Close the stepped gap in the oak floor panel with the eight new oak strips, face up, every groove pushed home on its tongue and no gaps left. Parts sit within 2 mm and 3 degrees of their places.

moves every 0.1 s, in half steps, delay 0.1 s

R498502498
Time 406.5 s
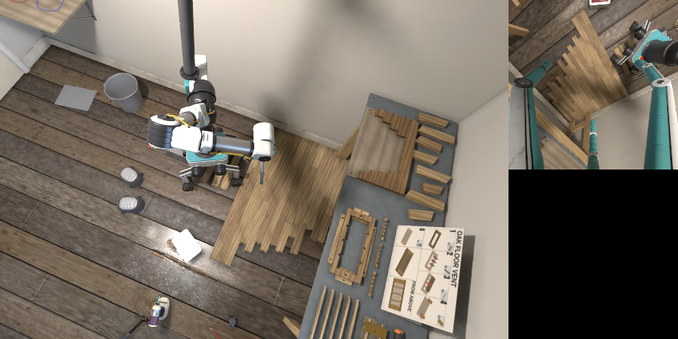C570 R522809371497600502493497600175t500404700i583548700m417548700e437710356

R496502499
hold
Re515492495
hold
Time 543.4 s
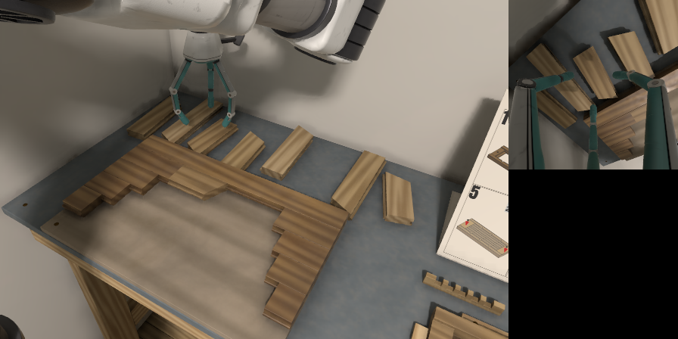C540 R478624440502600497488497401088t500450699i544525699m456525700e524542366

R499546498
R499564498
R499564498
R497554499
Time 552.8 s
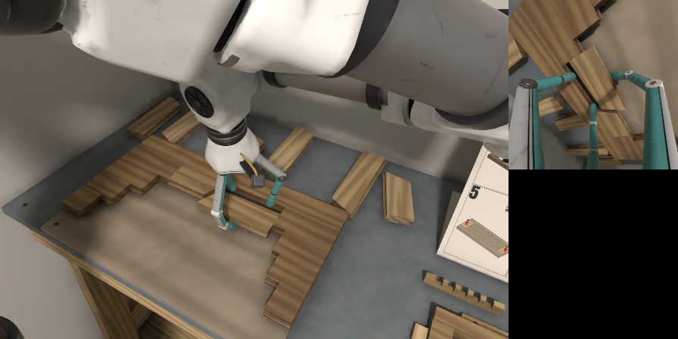C540 R499633378511597521401510505081t500453700i541523700m460524700e561540313

R518500527i499500500
R518502525e511470502
R515502518i498499500
R508502510i497498500
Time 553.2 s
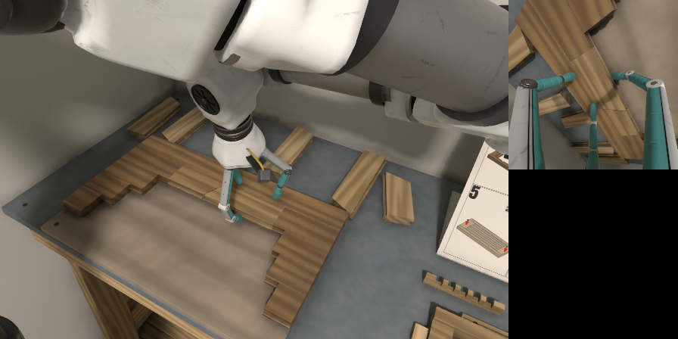C540 R502632382512597523401511505082t500453700i542525700m460524700e561540313

R504500505502500499500i495495500
R501502504i491492500
Ri488489499
Ri484487498
R501502502t500496500i499499500m496502500
R497500492
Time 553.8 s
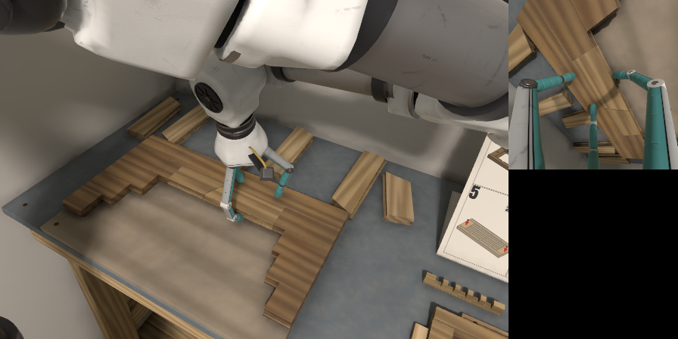C540 R503632383512597523401511505083t500453700i544525700m460524700e561539313

R491494482m497501500
R487476477
R483456487498498501500
R468440524490486502500
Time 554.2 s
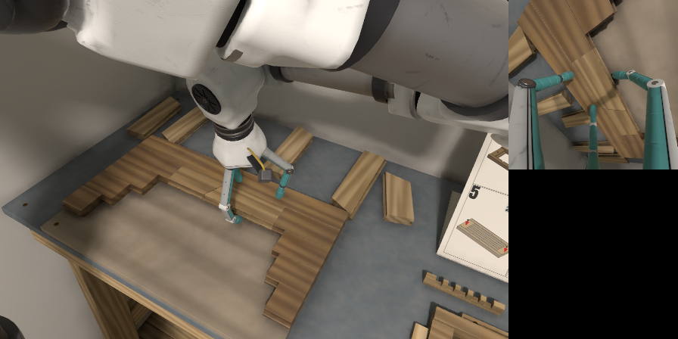C540 R502631381512597523401511505088t500449700i544525700m456525700e561538313

R449438563478472504500
R432456593470456505500
R423480605467444508500
R423498605469436509500
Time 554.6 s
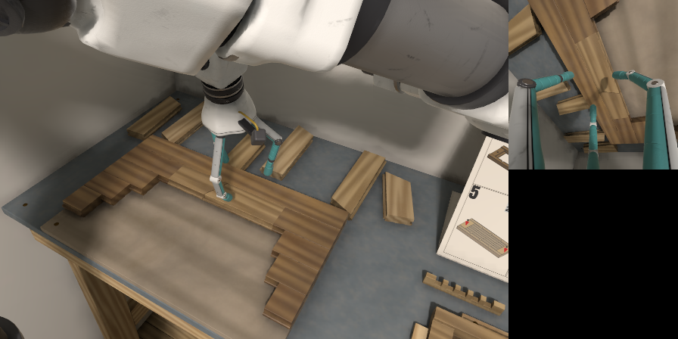C540 R495621388508599515401509491088t500449700i544525700m456525700e558540322

R426504606472434510500
R423504609479430508500
R417502611489428504500
R413500611496426501500
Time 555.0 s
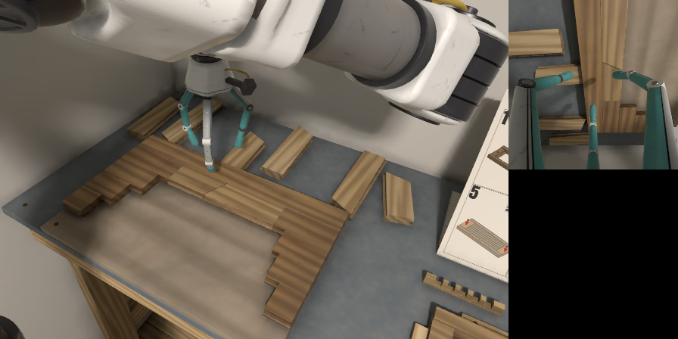C540 R482621404500600498411499454088t500449700i544525700m456525700e545546343

R412500609500426500500
R412504609502426499500
R413506611502424499500
R416504609502424499500
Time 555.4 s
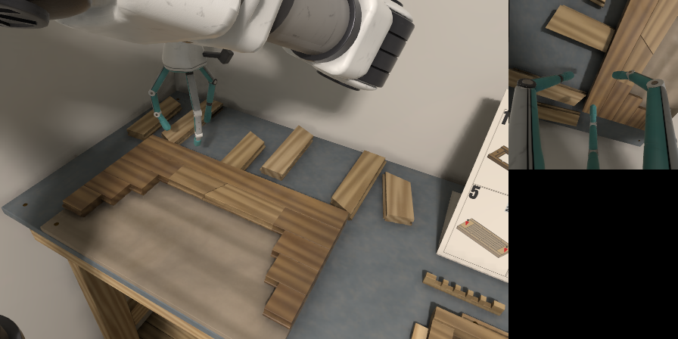C540 R468621423500600495440496420088t500449700i544525700m456525700e529546361

R418500609503426501500
R414500608504430501500
R412500609504436501500
R417504598504452499500
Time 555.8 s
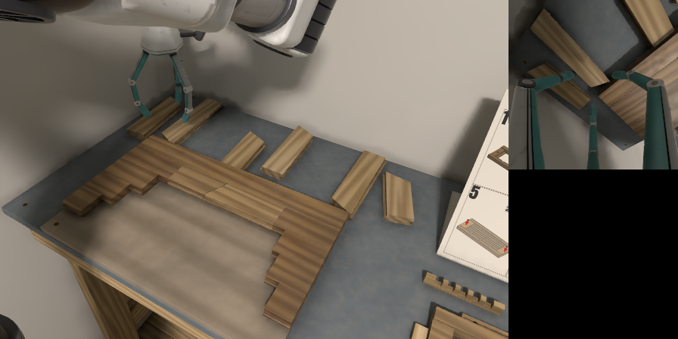C540 R454621442502600495480496402088t500449700i544525700m456525700e509543375

R431506585502470499500
R451512558502486499500
R471514536
R487512517504498501500
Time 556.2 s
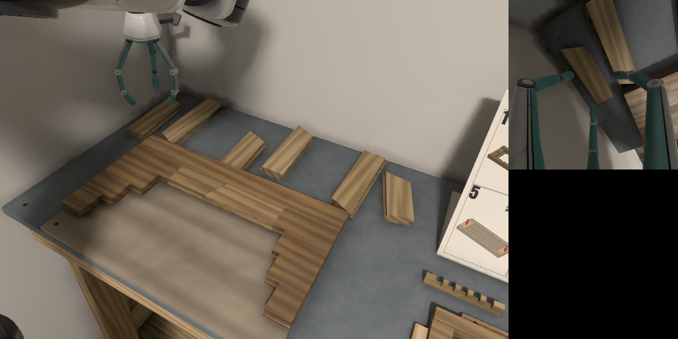C540 R442622458503600496502496400088t500449700i544525700m456525700e486538384

hold
hold
hold
hold
